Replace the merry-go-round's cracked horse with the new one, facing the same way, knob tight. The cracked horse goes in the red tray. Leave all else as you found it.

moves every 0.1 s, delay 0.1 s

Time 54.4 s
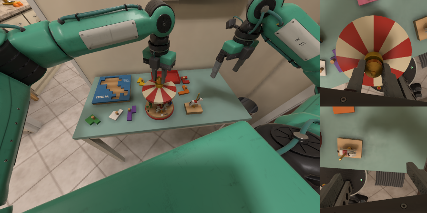C554 R570575348500600500593500537110e644560308 L500581342499600501596501473028e415534306

L500499498500443499500
L499499499500444499500
L499499499500444499500
L500499499500443500500
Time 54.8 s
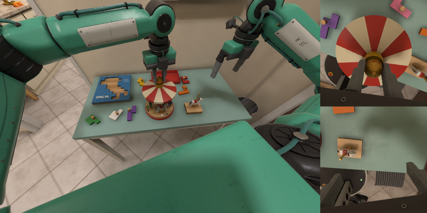C554 R570575348500600500593500537110e644560308 L500581342499600500584501554028e415531305

L500499499501444500500
L500499499501444499500
L500499499500447499500
L499499499500462500500
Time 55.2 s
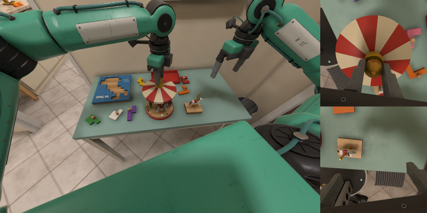C554 R570575348500600500593500537110e644560308 L500581342500600500517500599028e415527304

L499499499501479500500
L499499499501488500500
L499499499500490500500
L500499498500490500500
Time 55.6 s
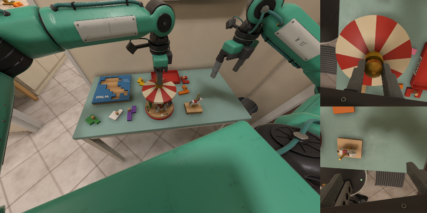C554 R570575348500600500593500537110e644560308 L500581342499600500485500599028e415526304

L500499498500490500500
L500499498500489499500
L500499498500490500500
L499498499501494500500
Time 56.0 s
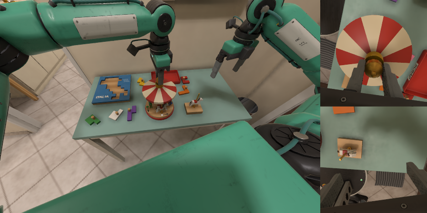C554 R570575348500600500593500537110e644560307 L500581342500600499470500595028e419512298

L499498499
hold
hold
Le505493497
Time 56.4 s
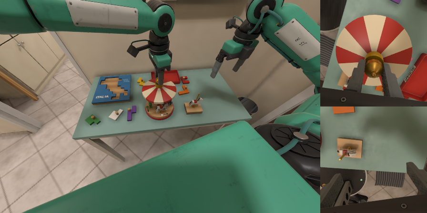C554 R570575348500600500593500537110e644560308 L500581342500600500467500594028e419510297

L499497499
Le504494498
L499497499
hold
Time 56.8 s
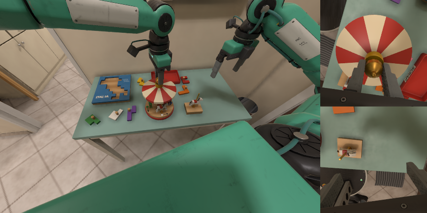C554 R570575348500600500593500537110e644560308 L500581342500600500467500594028e420507296

hold
L499499499500500500516
hold
hold
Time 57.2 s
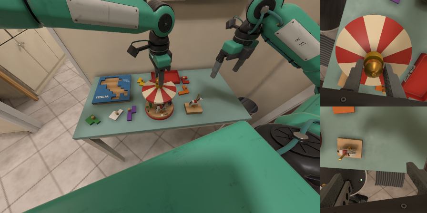C554 R570575348500600500593500537110e644560308 L500581342500600500467500594044e420508296

hold
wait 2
L500499498500513500500
L500499498500537500500
L499499499500554500500
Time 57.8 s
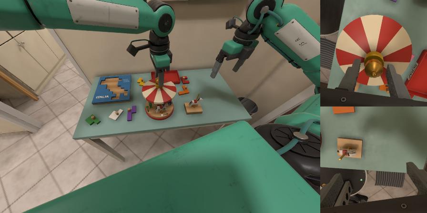C554 R570575348500600500593500537110e644560308 L500581342500600500491500600044e419510298

L499499499500560500500
L499499499500560500500
L500499498500560500500
L500499498501560501500
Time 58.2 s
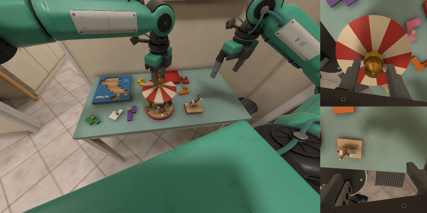C554 R570575348500600500593500537110e644560308 L500581342500600500572500570044e416520302

L499499499501560501500
L499499499500561500500
L499500499499560500500
L500500498500560501500
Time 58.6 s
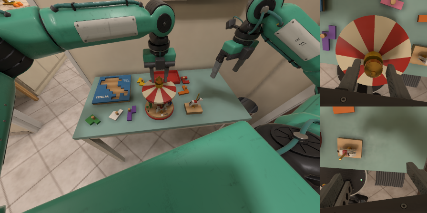C554 R570575348500600500593500537110e644560308 L500581342500600500599500487044e415529304

L500499498501560501500
L500498499500560500500
L499499499500560500500
L500499499500547501500
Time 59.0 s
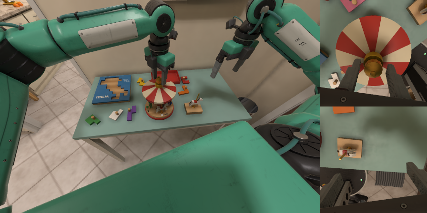C554 R570575348500600500593500537110e644560308 L500581342500600501552501414044e414535306

L500499498500523501500
L500499498500506500500
hold
hold
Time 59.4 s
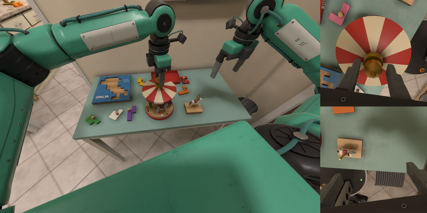C554 R570575348500600500593500537110e644560308 L500581342500600501533501406044e414537306

hold
L499499499500500500497
hold
L499499499501500500497
hold
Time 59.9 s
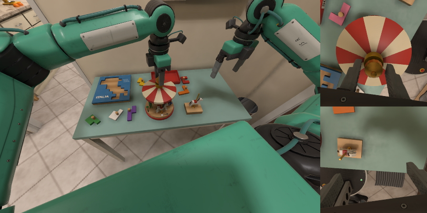C554 R570575348500600500593500537110e644560308 L500581342500600501533501406038e414537306

L500499498500500500497
hold
L499499499500500500497
L499499499
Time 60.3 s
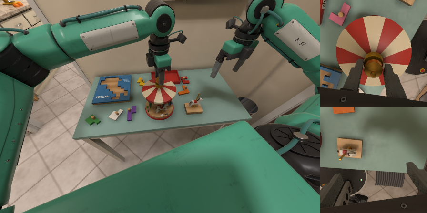C554 R570575348500600500593500537110e644560308 L500581342500600501533501406032e414537306

L499499498500500500497
hold
L500499499500500500497
hold
hold
